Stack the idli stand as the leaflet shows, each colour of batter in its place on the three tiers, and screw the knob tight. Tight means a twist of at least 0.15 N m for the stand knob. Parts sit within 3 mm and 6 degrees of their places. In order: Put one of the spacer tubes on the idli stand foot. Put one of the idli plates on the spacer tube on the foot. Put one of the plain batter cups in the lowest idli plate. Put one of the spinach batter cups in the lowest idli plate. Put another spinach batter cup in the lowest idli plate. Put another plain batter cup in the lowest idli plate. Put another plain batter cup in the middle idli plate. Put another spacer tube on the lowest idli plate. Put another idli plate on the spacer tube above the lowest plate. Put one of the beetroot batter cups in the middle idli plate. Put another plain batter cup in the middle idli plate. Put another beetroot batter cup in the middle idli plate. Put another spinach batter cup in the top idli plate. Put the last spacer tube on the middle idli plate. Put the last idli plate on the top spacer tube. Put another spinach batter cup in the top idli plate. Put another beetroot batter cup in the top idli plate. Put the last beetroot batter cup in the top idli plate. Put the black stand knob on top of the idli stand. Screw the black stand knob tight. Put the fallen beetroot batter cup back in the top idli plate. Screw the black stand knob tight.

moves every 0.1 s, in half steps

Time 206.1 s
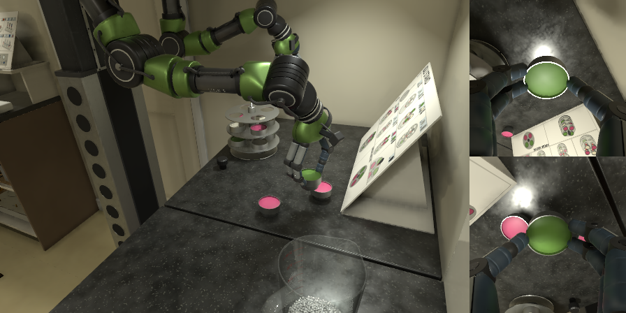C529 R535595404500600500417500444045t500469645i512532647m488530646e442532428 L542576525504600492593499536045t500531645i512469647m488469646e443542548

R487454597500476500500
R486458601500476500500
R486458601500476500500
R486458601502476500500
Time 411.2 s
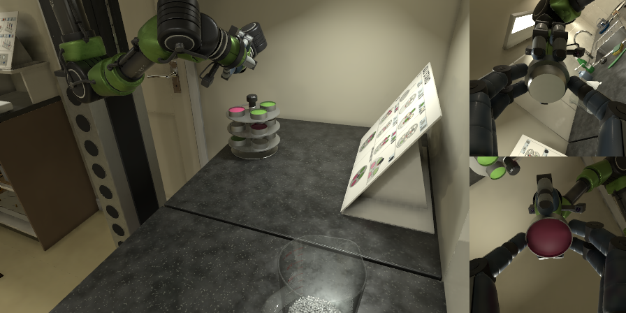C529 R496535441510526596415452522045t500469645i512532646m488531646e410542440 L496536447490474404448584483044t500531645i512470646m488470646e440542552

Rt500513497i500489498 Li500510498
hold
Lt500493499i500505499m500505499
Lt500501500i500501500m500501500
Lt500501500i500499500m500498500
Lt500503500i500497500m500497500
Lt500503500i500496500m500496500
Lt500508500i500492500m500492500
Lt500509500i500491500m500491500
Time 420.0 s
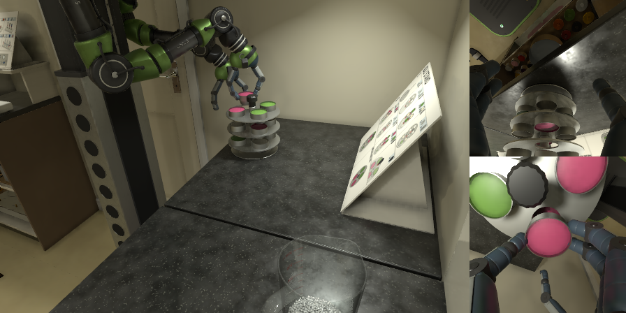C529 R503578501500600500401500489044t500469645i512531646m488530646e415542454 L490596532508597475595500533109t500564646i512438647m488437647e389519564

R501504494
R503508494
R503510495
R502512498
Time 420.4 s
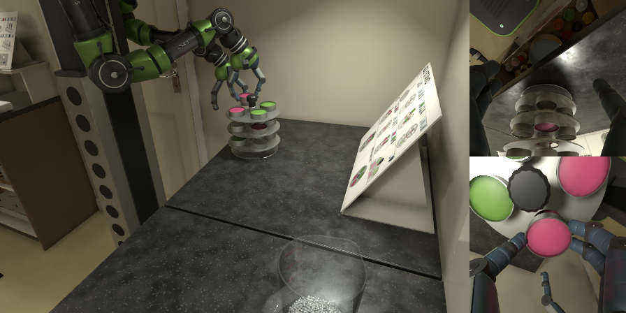C529 R504579500500600500401500489044t500469645i512531646m488530646e415542454 L490596532508597475595500533109t500564646i512438647m488437647e389519564

R502512500
R500514500
R500516498
R500516498
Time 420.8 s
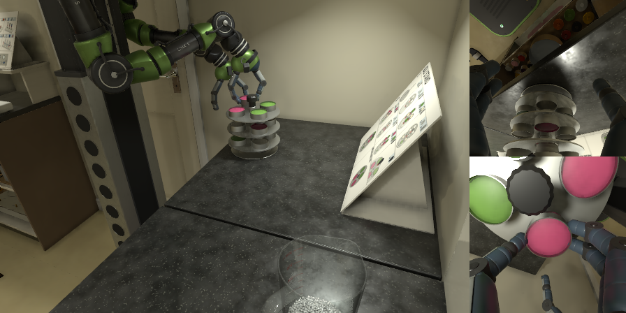C529 R504582500500600500401500489044t500469645i512531646m488530646e415542454 L490596532508597475595500533109t500564646i512438647m488437647e389519564

R500514498
R500512500
R500510500t500510498i500492499m500493499
Rt500503500i500497500m500497500
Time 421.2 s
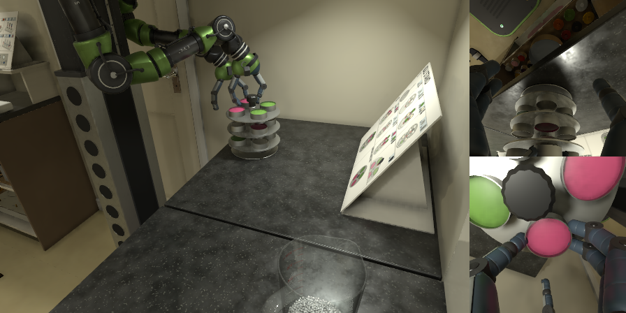C529 R504584500500600500401500489045t500469645i512531646m488530646e414542454 L490596532508597475595500533109t500564646i512438647m488437647e389519564

Rt500499500i500501500m500501500
Rt500498500i500502500m500502500
Rt500497500i500503500m500503500
Rt500496500i500504500m500504500
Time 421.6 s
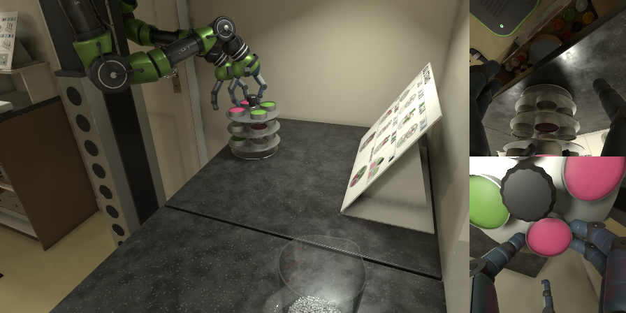C529 R504584500500600500401500489050t500466646i512534646m488533646e414542454 L490596532508597475595500533109t500564646i512438647m488437647e389519564

Rt500494500i500505500m500505500
hold
Rt500497500i500502500m500503500
Rt500499500
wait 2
R498492500
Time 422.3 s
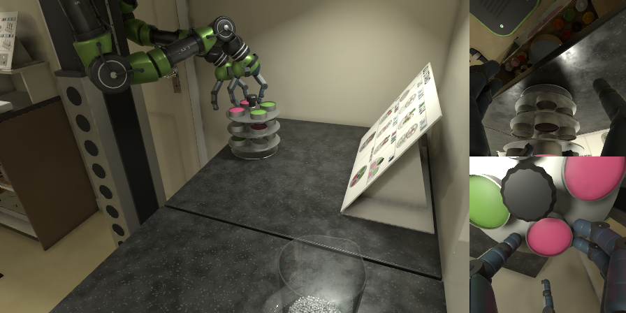C529 R505584500500600500401500489060t500461646i512538646m488537646e414542454 L490596532508597475595500533109t500564646i512438647m488437647e389519564

R498484500
R498474500
R498468498
R499466496
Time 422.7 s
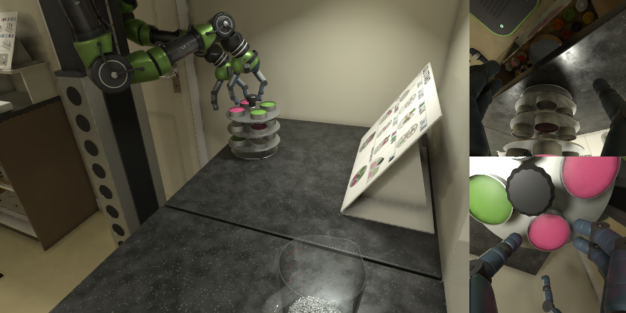C529 R504581501500600500401500489060t500461646i512538646m488538646e415542454 L490596532508597475595500533109t500564646i512438647m488437647e389519564

R501466492
R505472479t500504499i500497500m500497500
R509482464500498500500t500503500
R514492452i500498500m500498500
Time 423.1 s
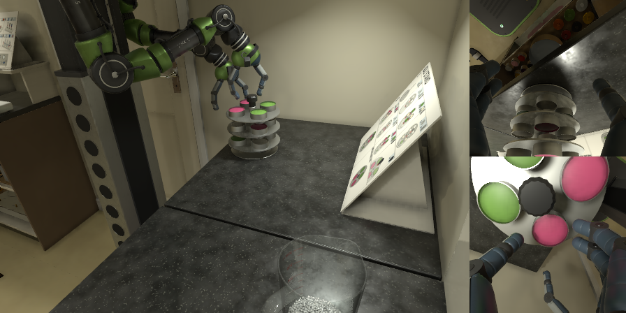C529 R505576498500600500401500489056t500463645i512536646m488536646e415542454 L490596532508597475595500533109t500564646i512438647m488437647e389519564

R517498445t500507499i500495499m500495499
R515500447500498500500t500501500i500499500m500499500
R510500456t500506499i500495500m500495500
R506498471t500500501i500499501m500499501
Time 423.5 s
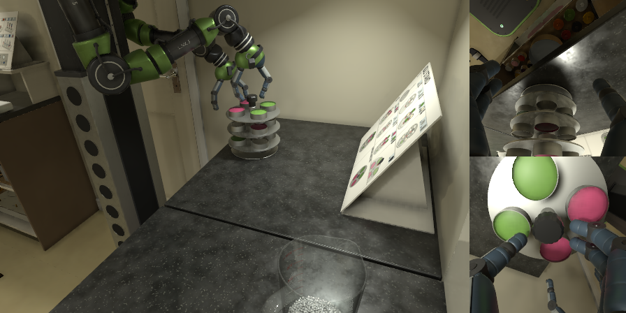C529 R508576490500600500401500488049t500467645i512533646m488533646e415542452 L490596532508597475595500533109t500564646i512438647m488437647e389519564

Rt500504500i500497500m500497500
Rt500498500i500501500m500501500
hold
Rt500498500i500501500m500501500
hold
Rt500504500i500495500m500495500
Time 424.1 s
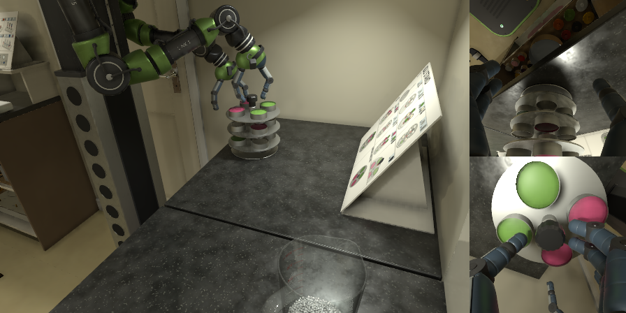C529 R508576488500600500401500488048t500467645i512532646m488532646e415542452 L490596532508597475595500533109t500564646i512438647m488437647e389519564

R498500500
Rt500504500
Rt500504500i500495500m500495500
Rt500504500i500495500m500495500
